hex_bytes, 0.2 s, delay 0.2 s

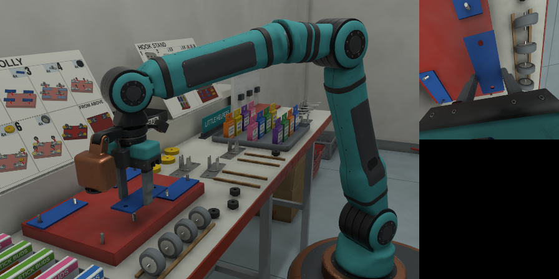R -162 351 737, 0 100 0, 89 0 -45, 53. Base. Camera 447, -1 30 95, 100 2 0

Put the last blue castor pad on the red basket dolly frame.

79C7E488A7FD80980FA11800800800
